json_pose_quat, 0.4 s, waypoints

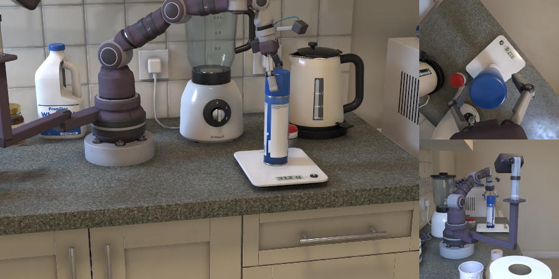R 369 123 202, 23 8 -97, 31 -95 0, 84. Camera 1094 -1198 571, -54 78 -31, 82 57 -1
{"arm": {"position": [0.369, 0.123, 0.202], "rotation": [0.021, -0.980, -0.157, -0.123], "gripper": 0.084}}

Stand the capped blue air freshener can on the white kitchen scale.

{"arm": {"position": [0.361, 0.121, 0.224], "gripper": 0.092}}
